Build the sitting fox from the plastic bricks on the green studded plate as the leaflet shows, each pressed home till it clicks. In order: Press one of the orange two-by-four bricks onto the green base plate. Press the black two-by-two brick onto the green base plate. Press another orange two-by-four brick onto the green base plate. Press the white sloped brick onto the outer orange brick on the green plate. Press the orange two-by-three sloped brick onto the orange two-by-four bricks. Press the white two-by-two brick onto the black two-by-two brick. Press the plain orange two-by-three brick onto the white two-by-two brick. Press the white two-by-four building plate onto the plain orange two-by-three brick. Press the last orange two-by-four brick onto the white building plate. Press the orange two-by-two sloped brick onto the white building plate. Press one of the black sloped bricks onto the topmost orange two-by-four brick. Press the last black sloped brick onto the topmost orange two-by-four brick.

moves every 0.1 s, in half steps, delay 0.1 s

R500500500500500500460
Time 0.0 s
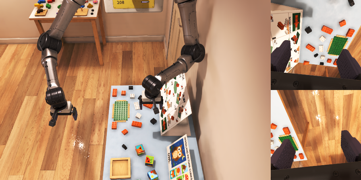C551 R401749403500600500400500500094e379688481 L513748418500600501400500500094e572703476

R510498502500496500460 L502496488498500500500
R524498504500490500460 L504492468494500500500
R546496508500480500500 L510478438488500500500
R570492512500472500460 L516462412482500500500
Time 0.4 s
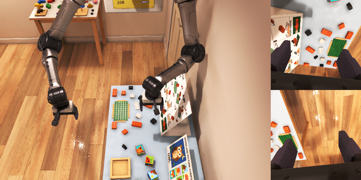C551 R406749404500600500400500492076e379688480 L514746412500600496400500500094e571701473

R586488512500464500468 L522444390478500500500
R596488512500460500500 L523432378478500500500
R596490512500458500500 L523426376476500500500
R598490514500458498500 L523426380476500500500
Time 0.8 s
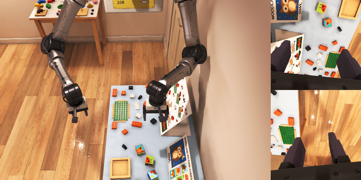C551 R425746407500600499407499464044e385691477 L519732386500598480400500500094e570693460

R600490518502458500500 L524424386478500498500
R600488518502458500500 L524420390478500500500
R602486516500458500500 L524414394478500500500e494440444
R602486516500458500500 L522412398478500500500
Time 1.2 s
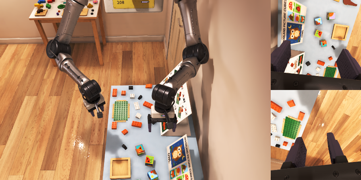C551 R447744410500600500423500437044e394693472 L524715362500594465400500500094e567681448

R602486516500458500500 L522408402480500500500
R600484518500458498500 L522408410482500500500
R598486518500460498500 L524408416482500500500
R598486518500460500500 L526408422484500498500
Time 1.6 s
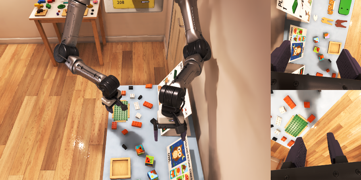C551 R469741414500600499446500416044e405694466 L528696342500588452400500500094e564667438

R598488518500460500500 L524408432486500498500
R590490516500462500500 L518412444488500500500
R572492514500470500500 L514428460492500500500
R552494510500478500500 L510448474494500500500
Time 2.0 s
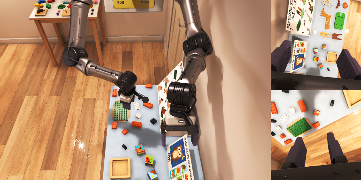C551 R488739417500600499470499404044e418694460 L533677330500584445400500500094e561654431

R528496506500488500500 L506472488
R510498502 L502490496
hold
R500500500
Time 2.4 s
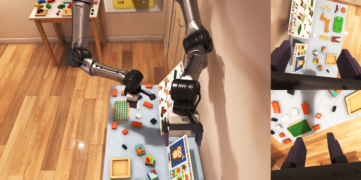C551 R491738418500600499476499403044e421693459 L533673328500583444400500500094e560651430

hold
B495500500
B482500500
B466500500
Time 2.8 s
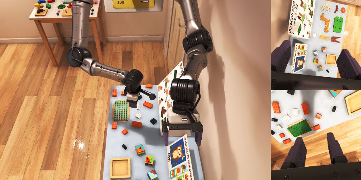C551 R492738419500600499475499403044e421693460 L533673329500583444400500500094e560651431

R500504508502498500500 B457500500
B458500500
B470500501
B486500501
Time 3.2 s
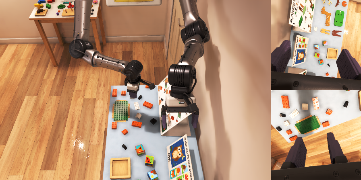C551 R492738438500600500476500403044e421693478 L533674348500583444400500500094e560651450

hold
hold
hold
R500500502
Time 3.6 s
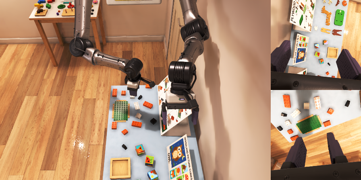C551 R492738438500600500476500403044e421693479 L534673348500583444400500500094e560651450

hold
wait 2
R500502500 L500502500
R500508500e500508500 L500508500e500508500
R500516500e500516500 L500516500e500516500
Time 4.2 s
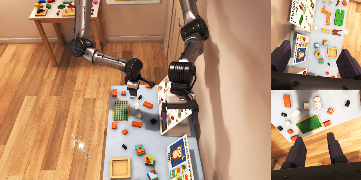C551 R492738438500600500476500403044e421693479 L534674348500583444400500500094e560651450

R500524502e500526500 L500524500e500526500
R500532500e500532500 L500532500e500532500
R500540500e500538500 L500540500e500538500
R500546500e500542502 L500546500e500542500
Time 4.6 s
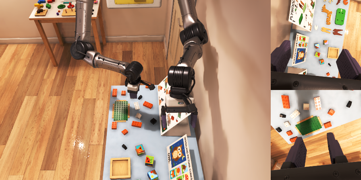C551 R492746438500600500476500403044e421700479 L534681348500583444400500500094e560659450

R500552500e502544502 L500552500e500548502
R500546500e500544502 L500548500e500546502
R500542500e500542500 L500544500e500544500
R500540500e500542500 L500540500e500542500
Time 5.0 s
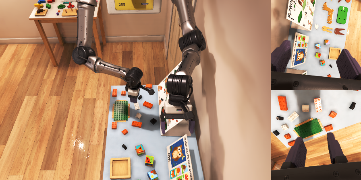C551 R492755438500600500476500403044e421707479 L534690348500583444400500500094e560666451

R500542500e500542500 L500542500e500542500
R500542500e500542500 L500542500e500542500
R500544500e500542500 L500544500e500544500
R500540500e500542500 L500540500e502542500
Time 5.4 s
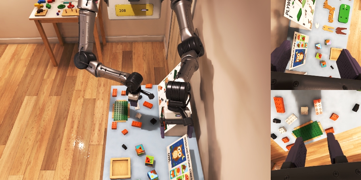C551 R492764438500600500476500403044e421717479 L534700348500583444400500500094e560675451

R500542500e500542500 L500542500e502542500
R500542500e500542500 L500540500e500542500
R500542500e500542500 L500544500e500542500
R500542500e500542500 L500542500e500542500
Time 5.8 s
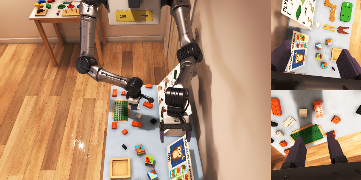C551 R492773438500600500477500403044e421726479 L534708348500583444400500500094e560684451

R500540500e500542500 L502540500e500542500
R500540500e500542500 L500540500e500542500
R500544500e500542500 L500546500e500544500
R500542500e500542500 L500542500e500542500
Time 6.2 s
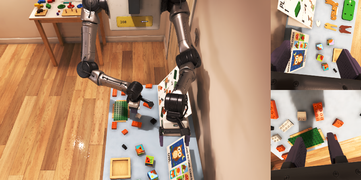C551 R492783438500600500476500403044e421737479 L534719348500583444400500500094e560696451

R500542500e500542500 L500542500e500542500
R500542500e500542500 L500542500e500542500
R500540500e500540500 L500540500e500540500
R500538500e500540500 L500538500e500540500
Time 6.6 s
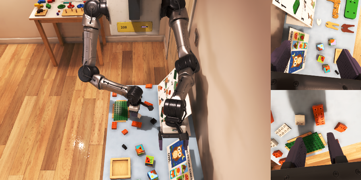C551 R492792438500600500476500403044e421746479 L534728348500583444400500500094e560705451

R500542500e500542500 L500540500e500542500
R500540500e500542500 L500540500e500542500
R500542500e500542500 L500544500e500542500
R500540500e500540500 L500540500e500540500
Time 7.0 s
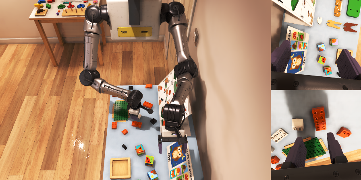C551 R492801438500600500476500403044e421755479 L534737348500583444400500500094e560714451

R500542500e500540500 L500540500e500540500
R500540500e500540500 L500538500e500540500
R500536500e500540498 L500538500e502540500
R500528500e498538496 L500530500e502536498
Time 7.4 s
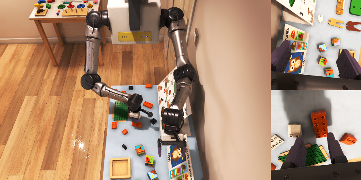C551 R492810438500600500477500403044e421764479 L534745348500583444400500500094e560722451

R500522498e498530498 L500522500e502528498
R500514498e500518500 L500512500e500518500
R500508500 L500506500
hold
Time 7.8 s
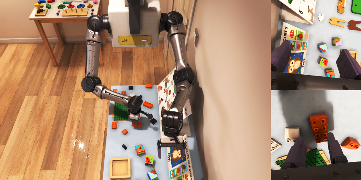C551 R492813438500600500476500403044e421768479 L534748348500583444400500500094e560726450

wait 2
R500500500
hold
R502500494
R504500490
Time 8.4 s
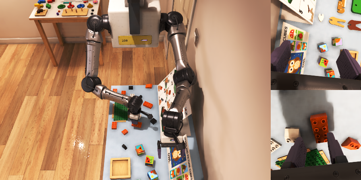C551 R492813437500600500476500403044e421768479 L534749349500583444400500500094e560726450

R506502486
R508506486500498500500
R506514488 L500500500
R504522494
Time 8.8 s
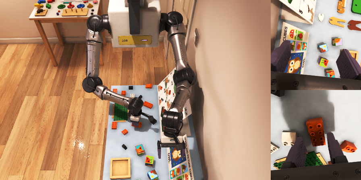C551 R493814435500600500477500403044e424767477 L534749348500583444400500500094e560727450

R502530498
R500532500
R498524500
R498514500
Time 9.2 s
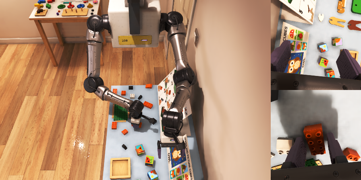C551 R493820434500600500477500403044e425768478 L534749349500583444400500500094e560726450

R500506500
hold
hold
R500500500500500500460
R500500500500500500460
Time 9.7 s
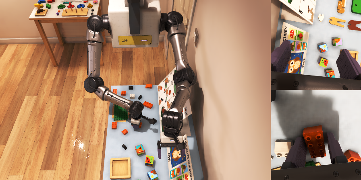C551 R493821434500600500477500403044e425769479 L534748348500583444400500500094e560726450

R500500500500500500460
R500500500500500500460
R500500500500500500467
hold
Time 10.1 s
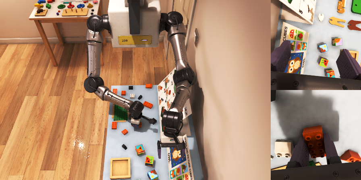C551 R493821434500600500477500403031e425769479 L534749348500583444400500500094e560726450

hold
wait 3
R490486510500498500500
R478470524500496500500
R456458542500490500500
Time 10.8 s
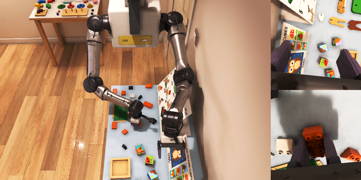C551 R491818437500600500479500402030e421769479 L534748348500583444400500500094e560726450

R440456558500486500500
R430470572500482500500
R426490578502482500500
R428512576502482500500
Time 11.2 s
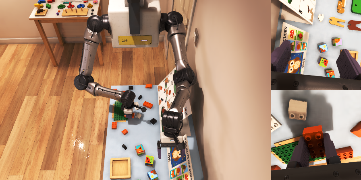C551 R477811451501600499490499400030e403769486 L534749348500583444400500500094e560726450

R434526568502484500500
R452528550500488500500
R470524532500492500500
R486514514
